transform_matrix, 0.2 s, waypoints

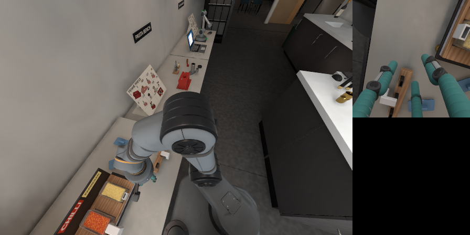R 86 362 136, -1 2 -100, -87 50 2, 56. Base. Camera 12 190 779, 59 18 -79, 29 -96 0
matrix: -0.501 -0.865 -0.014 0.086 -0.865 0.501 0.018 0.362 -0.009 0.021 -1.000 0.136; gripper: 0.056
base: 0.000 0.000 0.000

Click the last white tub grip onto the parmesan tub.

matrix: -0.501 -0.865 -0.008 0.136 -0.865 0.501 0.027 0.351 -0.020 0.021 -1.000 0.124
